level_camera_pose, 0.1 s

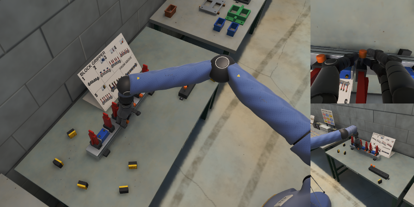R -165 1277 779, -10 99 6, -47 0 -88, 15, tips 0 -21 177, 15 21 179, -15 14 178. Base. Camera 1379, 0 82 57, 100 0 0
R459819445490599506453500412015t500500500i500500500m500500500 B500500500

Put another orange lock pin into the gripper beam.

R459819445490599506453500412022t500496500i500504500m500504500
